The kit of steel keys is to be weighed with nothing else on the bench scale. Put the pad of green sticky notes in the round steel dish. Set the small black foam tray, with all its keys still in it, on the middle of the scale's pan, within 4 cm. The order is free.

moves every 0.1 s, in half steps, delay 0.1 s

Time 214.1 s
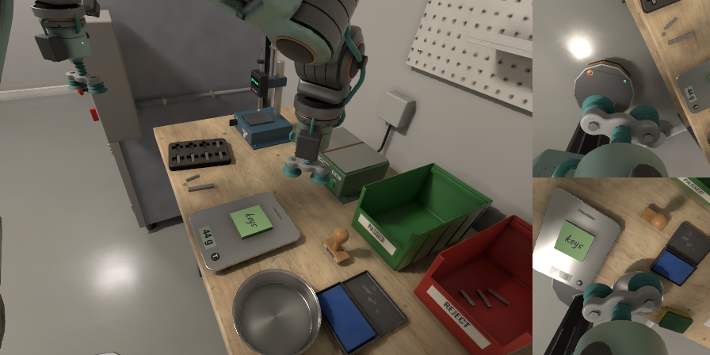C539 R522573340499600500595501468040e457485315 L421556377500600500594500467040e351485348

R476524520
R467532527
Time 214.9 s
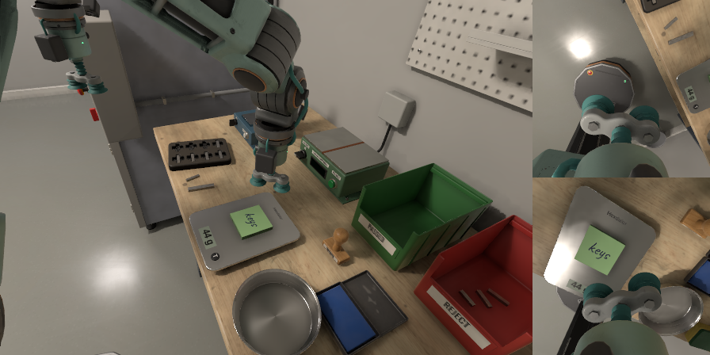C539 R507590352499600500595500468040e451491325 L421556377500600500594500467040e351485348

R470572521
R477564514
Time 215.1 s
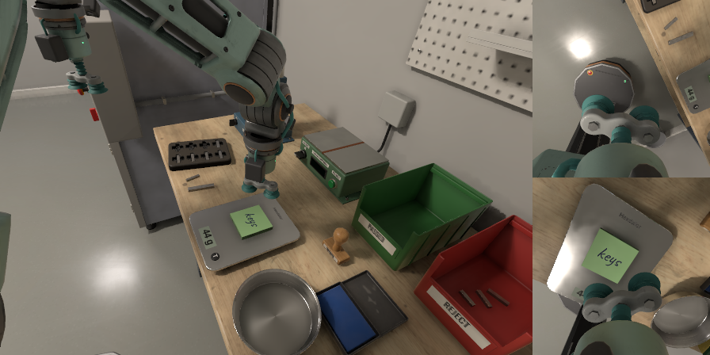C539 R503598355499600500595500468040e451494329 L421556377500600500594500467040e351485348

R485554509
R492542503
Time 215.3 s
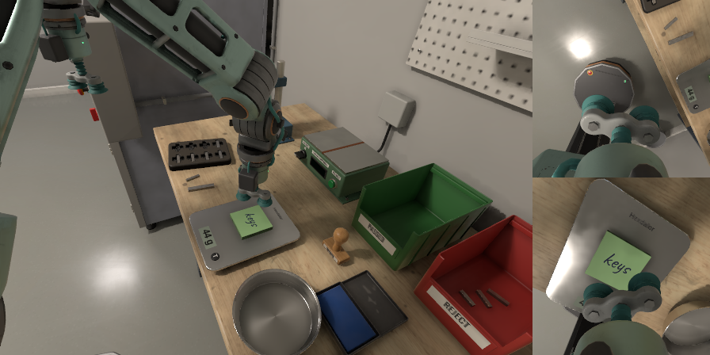C539 R501605357499600500595501468040e451498333 L421556377500600500594500467040e351485348

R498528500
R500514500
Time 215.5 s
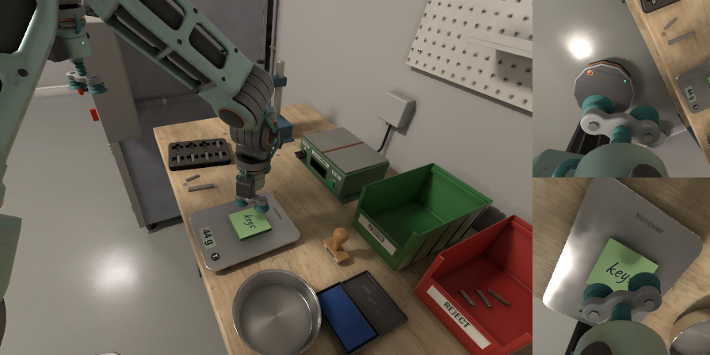C539 R500610358499600500595501468040e452500335 L421556377500600500594500467040e351485348

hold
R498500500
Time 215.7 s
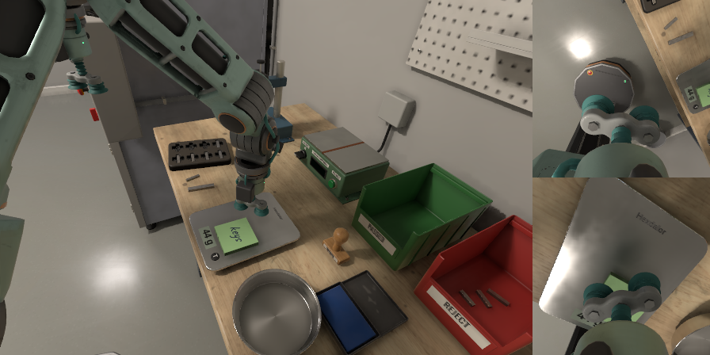C539 R500611358499600500595501468040e453501336 L421556377500600500594500467040e351485348

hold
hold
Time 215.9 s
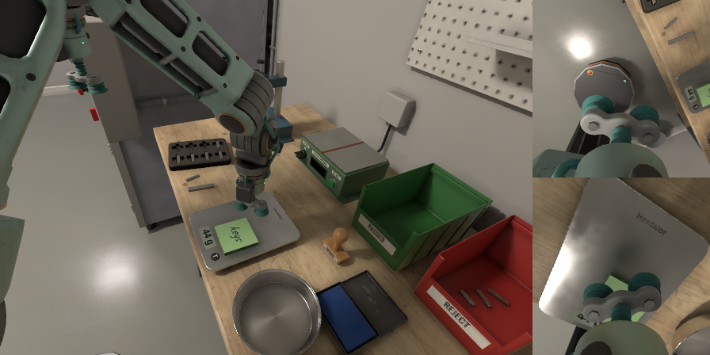C539 R500612358499600500595501468040e453501336 L421556377500600500594500467040e351485348

R500500498
R498502496
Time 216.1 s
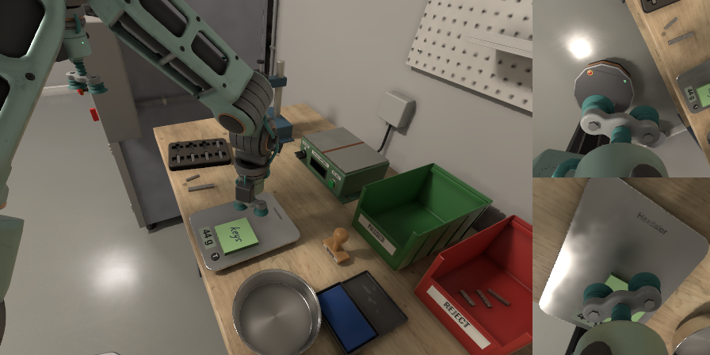C539 R500612358499600500595501468040e453501336 L421556377500600500594500467040e351485348

R495502491
R489502487
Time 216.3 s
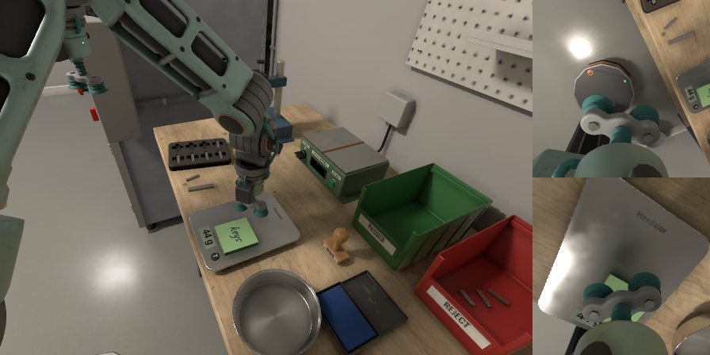C539 R500612357499600500595501468040e453501336 L421556377500600500594500467040e351485348

R486504480
R482506478e484500502
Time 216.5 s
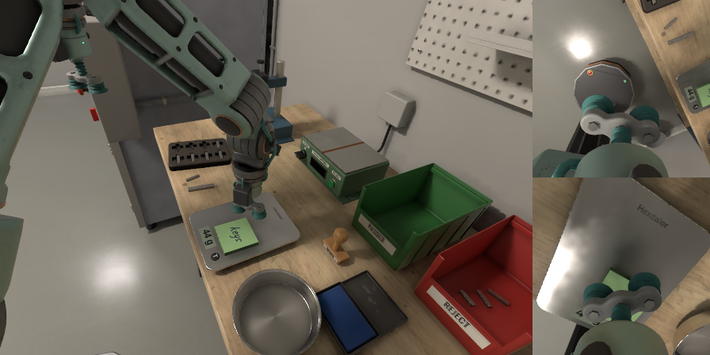C539 R498612355499600500595501468040e452501336 L421556377500600500594500467040e351485348

R478506476
R479506474
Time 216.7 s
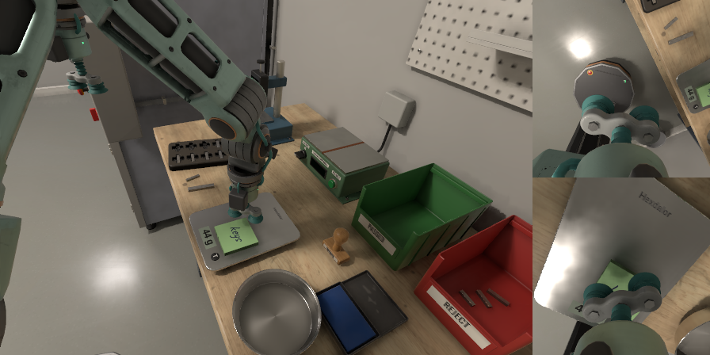C539 R496613353499600500595501468040e450501336 L421556377500600500594500467040e351485348

R481510474
R482516476
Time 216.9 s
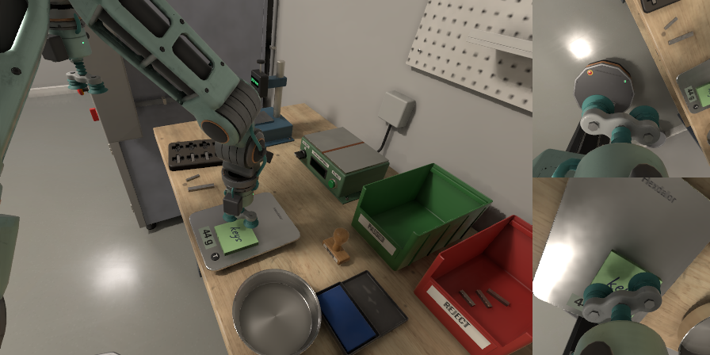C539 R494614350499600500595501468040e449501336 L421556377500600500594500467040e351485348

R488524483
R497530494500500500460
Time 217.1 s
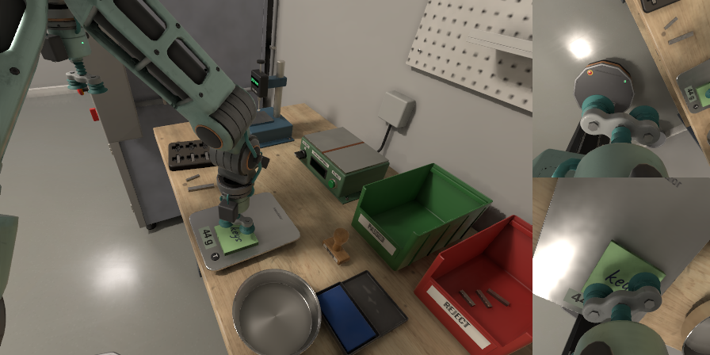C539 R492616348499600500595501468040e448501336 L421556377500600500594500467040e351485348

R500528498
R500524500
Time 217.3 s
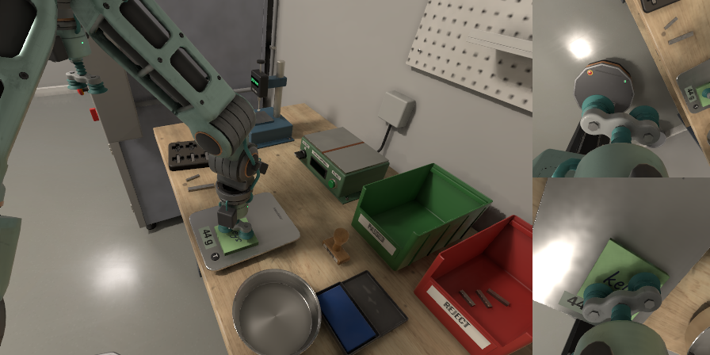C539 R492619347499600500595501468040e449503337 L421556377500600500594500467040e351485348

R500518500
R500510500
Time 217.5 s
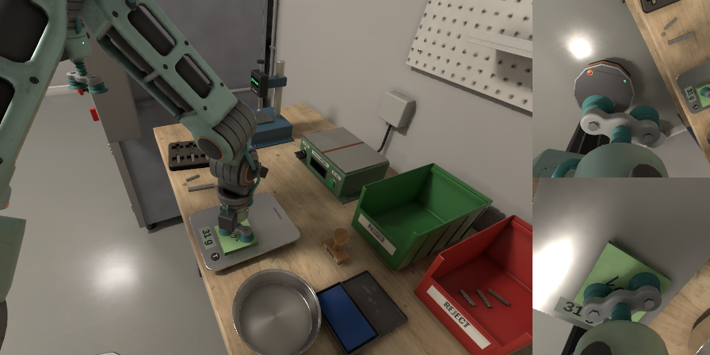C539 R492621347499600500595501468000e450504339 L421556377500600500594500467040e351485348

R500510500
hold
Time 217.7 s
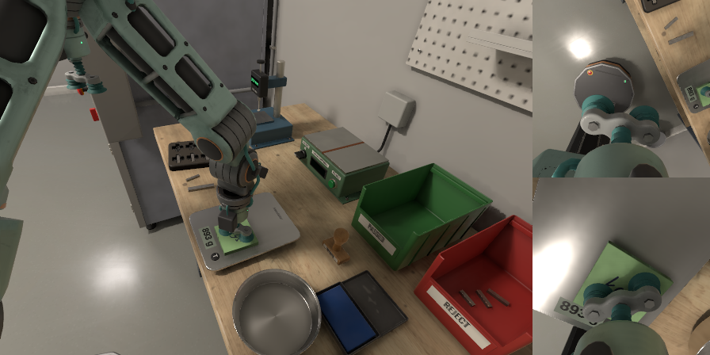C539 R492621347500600500595500468000e450505339 L421556377501600500594500467040e351485348

hold
hold
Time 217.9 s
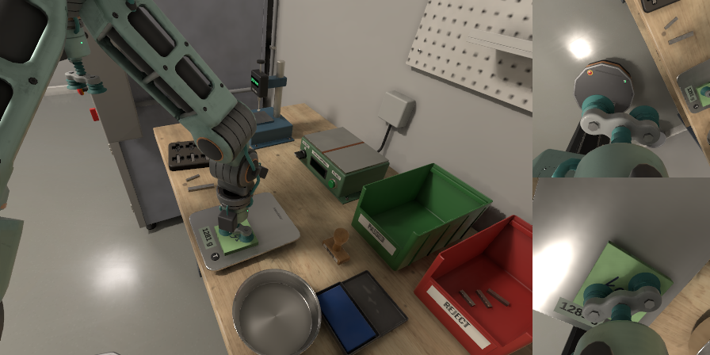C539 R492621347500600500595501468000e450505339 L421556377500600500594500467040e351485348

hold
R500504500
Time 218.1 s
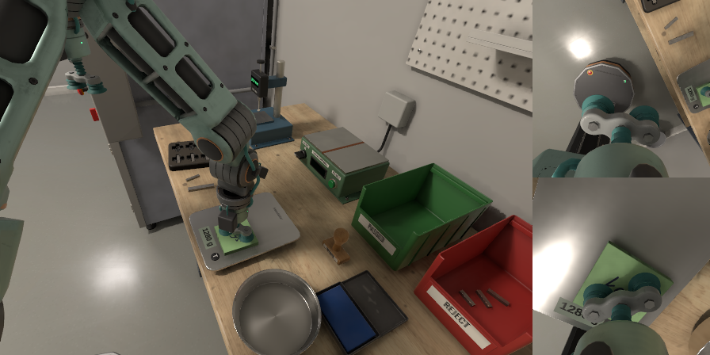C539 R492621347500600500595501468000e450505339 L421556377500600500594500467040e351485348

R500496500
R500484498
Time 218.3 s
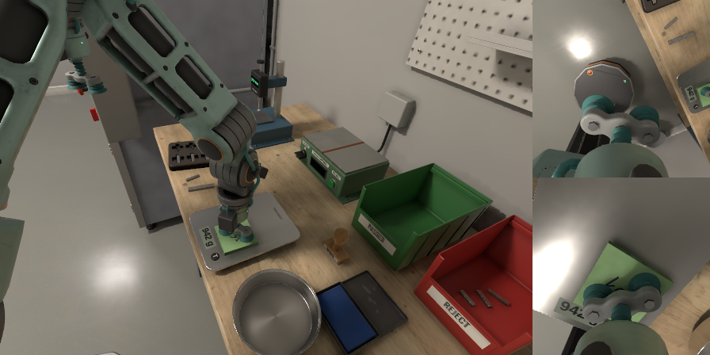C539 R492621347499600500595501468000e450505339 L421556377500600500594500467040e351485348

R502470496
R503460494
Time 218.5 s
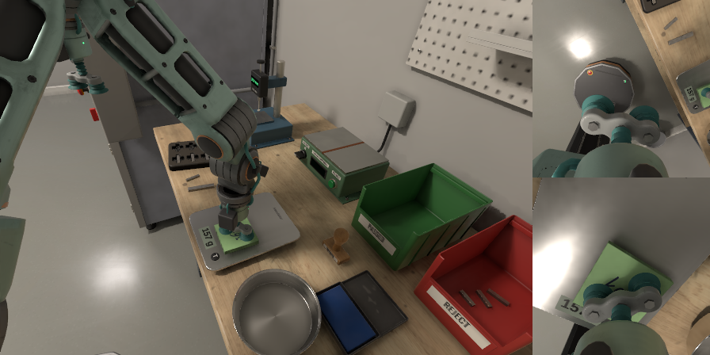C539 R492619347499600500595501468000e450504338 L421556377500600500594500467040e351485348

R503456492
R505462488
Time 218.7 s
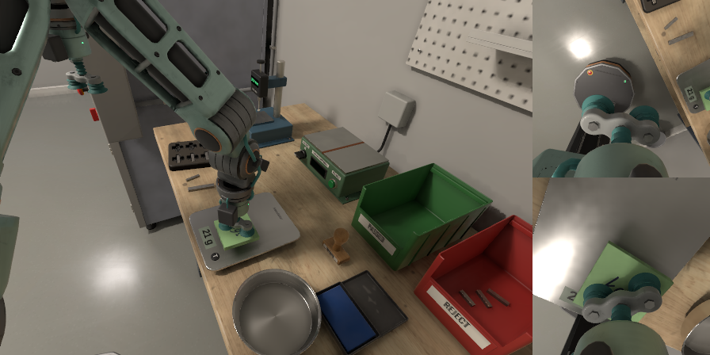C539 R493615346500600500595500468000e449501336 L421556377500600500594500467040e351485348

R506470484
R505480486
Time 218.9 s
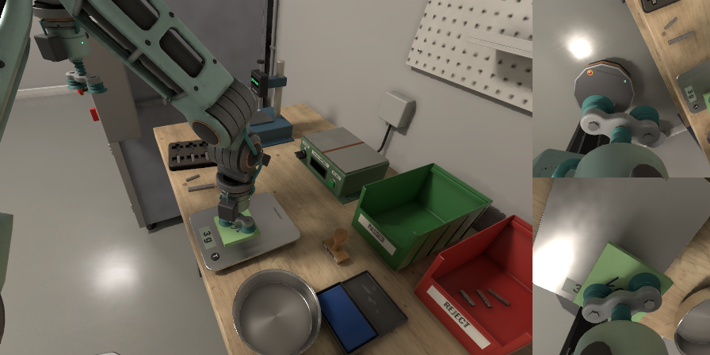C539 R493611345500600500595500468000e447498333 L421556377500600500594500467040e351485348

R505486490
R502492496
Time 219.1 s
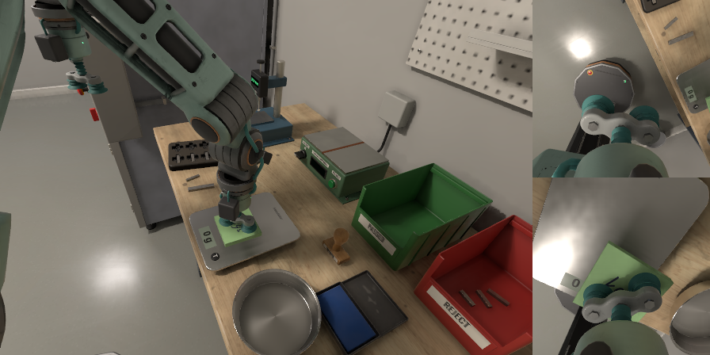C539 R494609344499600500595501468000e447496332 L421556377500600500594500467040e351485348

hold
R500500500
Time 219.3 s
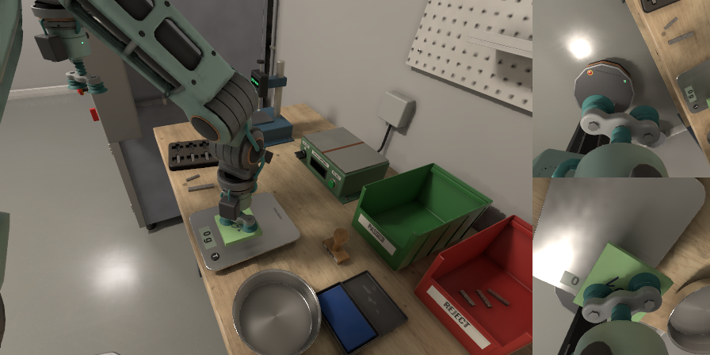C539 R494608343499600500595501468000e447496331 L421556377500600500594500467040e351485348

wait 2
R503500494
R507500489
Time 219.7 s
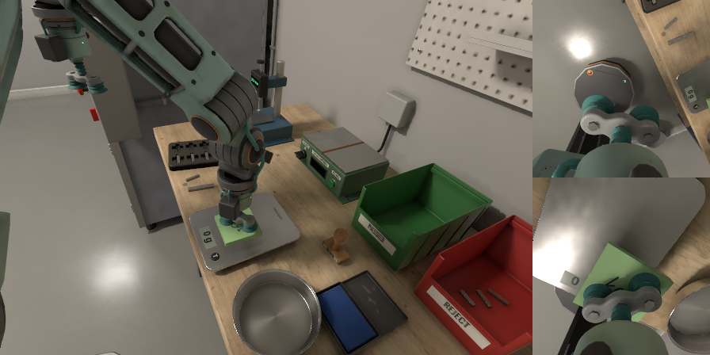C539 R494608343499600500595501468000e447496331 L421556377500600500594500467040e351485348

R512498481
R515496471
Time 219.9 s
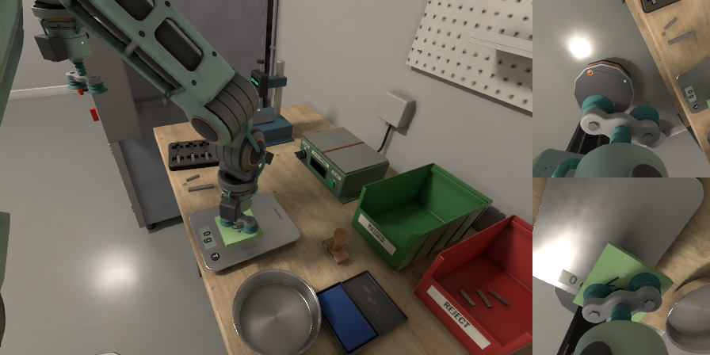C539 R494608342499600500595501468000e447496331 L421556377500600500594500467040e351485348

R520494460
R525494452e519496492
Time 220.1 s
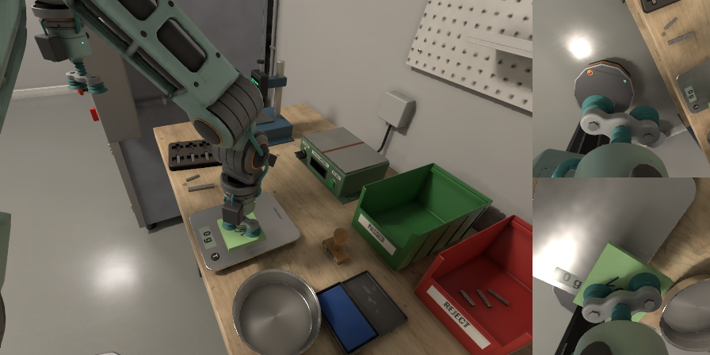C539 R496608339499600500595501468000e449495330 L421556377500600500594500467040e351485348

R530494445
R532496441
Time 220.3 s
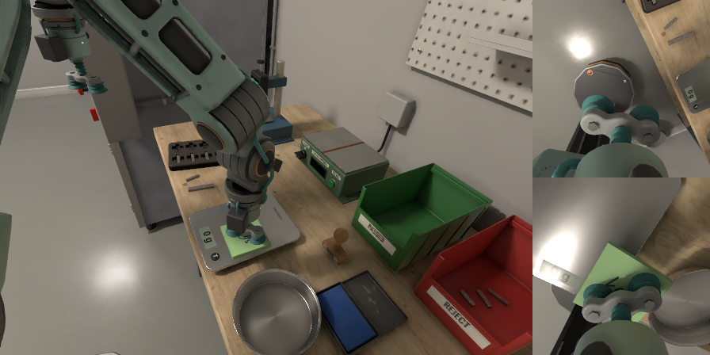C539 R499607334499600501595501468000e451494329 L421556377500600500594500467040e351485348

R532498437
R533498435
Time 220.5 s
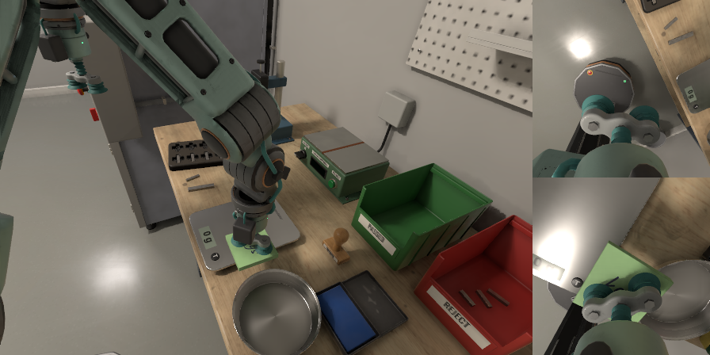C539 R502607328499600500595501468000e455494327 L421556377500600500594500467040e351485348

R533500435
R531504435
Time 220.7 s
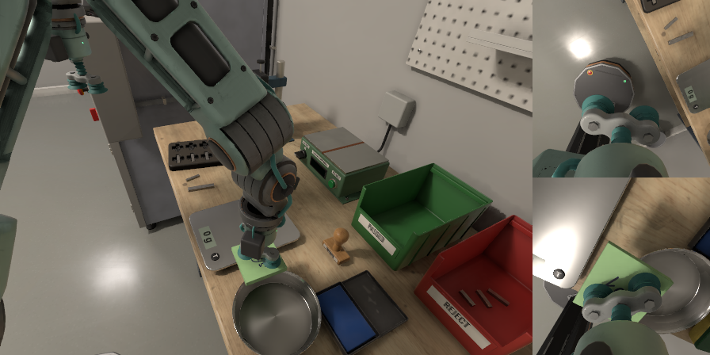C539 R505607321499600500595501468000e459493325 L421556377500600500594500467040e351485348

R528512441
R523518450
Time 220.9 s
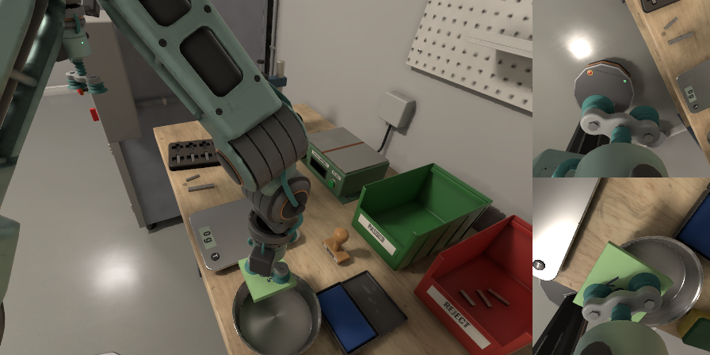C539 R509607314499600501595501468000e464493322 L421556377500600500594500467040e351485348

R518524466
R512526479
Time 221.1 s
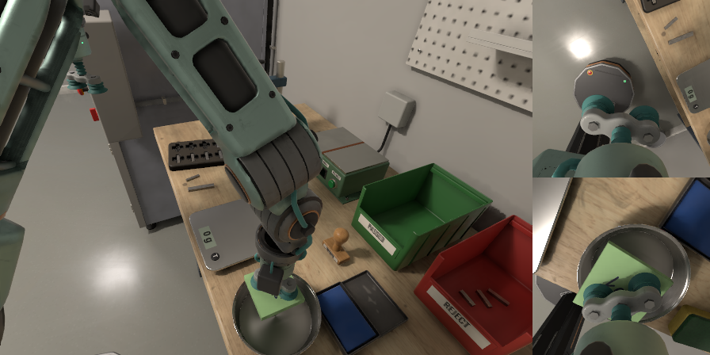C539 R511609309499600500595501468000e469493320 L421556377500600500594500467040e351485348

R507522491
R502516496
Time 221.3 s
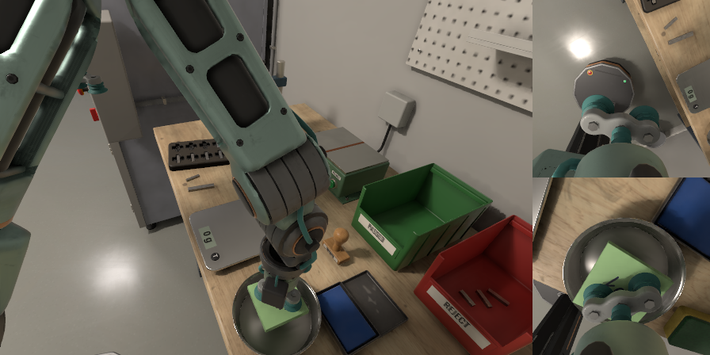C539 R513612306499600500595501468000e472495320 L421556377500600500594500467040e351485348

hold
hold
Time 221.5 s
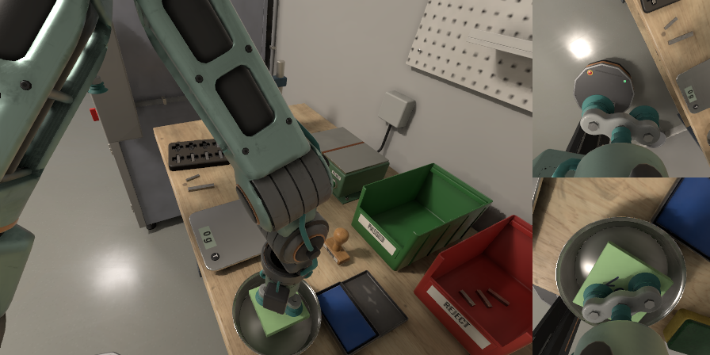C539 R513614306499600500595501468000e474496321 L421556377500600500594500467040e351485348

R500500500
hold
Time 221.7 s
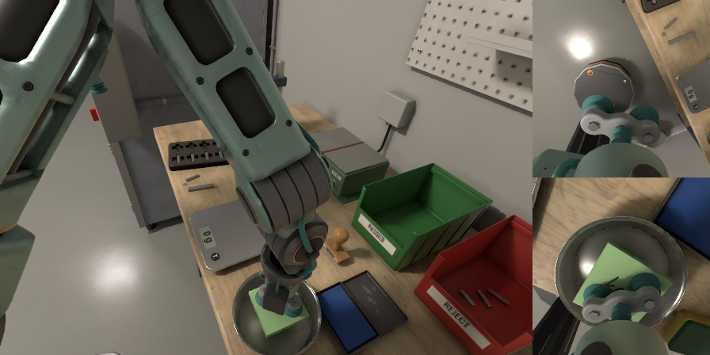C539 R513614306500600500595500468000e474497321 L421556377500600500594500467040e351485348

hold
R500502500
R500506500
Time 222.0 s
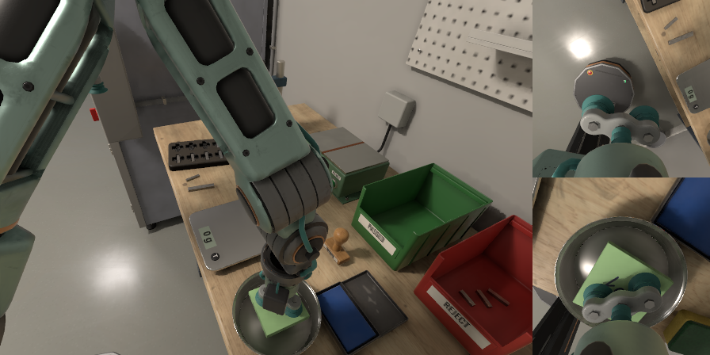C539 R513614306499600500595501468000e474497321 L421556377500600500594500467040e351485348

R500514500
R500518500
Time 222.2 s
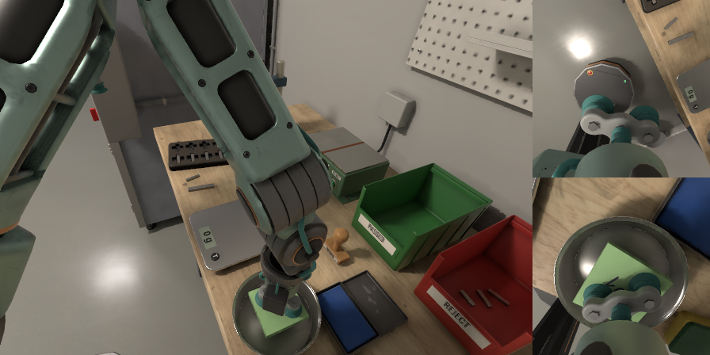C539 R513615306499600500595501468000e474497321 L421556377500600500594500467040e351485348

R500522500
R500524500
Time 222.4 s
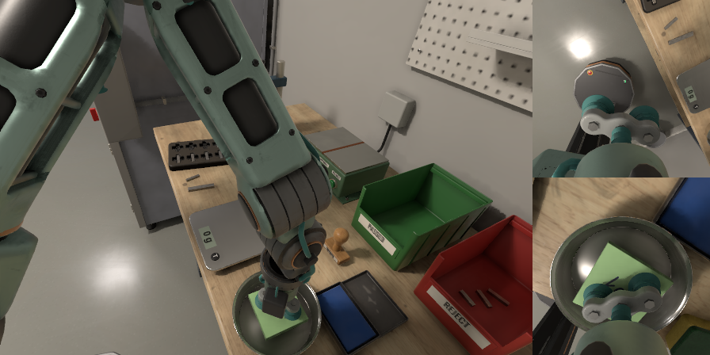C539 R513617306499600500595501468000e476498322 L421556377500600500594500467040e351485348

R500524498
R500520498
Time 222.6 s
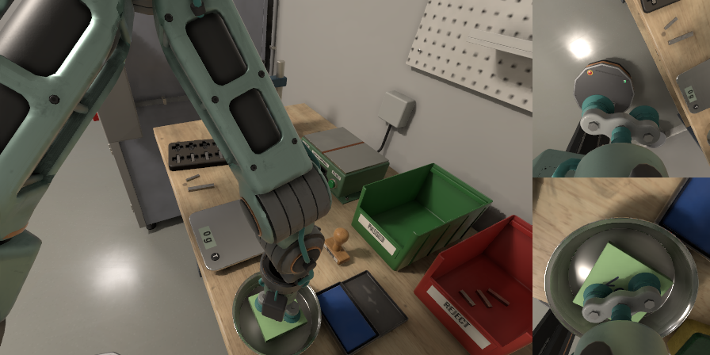C539 R513620306499600500595501468000e478500323 L421556377500600500594500467040e351485348

R500516500
R500510500
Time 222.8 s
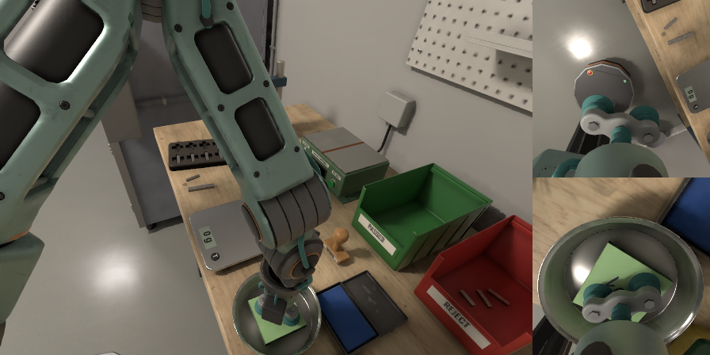C539 R513622306499600500595501468000e479502323 L421556377500600500594500467040e351485348

hold
hold
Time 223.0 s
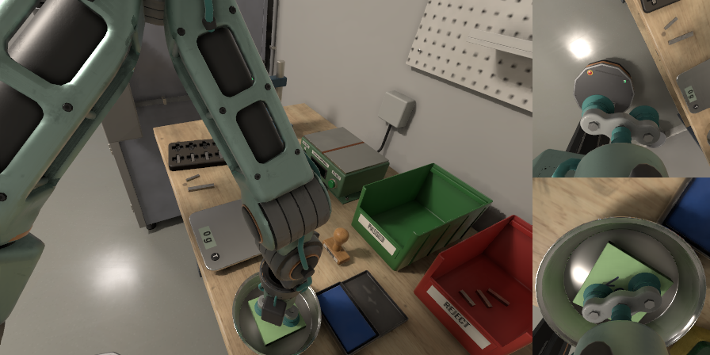C539 R513622306500600500595501468000e480503323 L421556377500600500594500467040e351485348

hold
R500504500500500500530
hold
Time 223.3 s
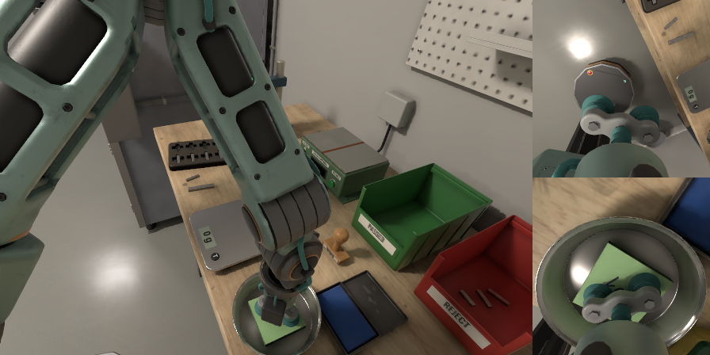C539 R513622306500600500595501468000e480503323 L421556377500600500594500467040e351485348

hold
hold
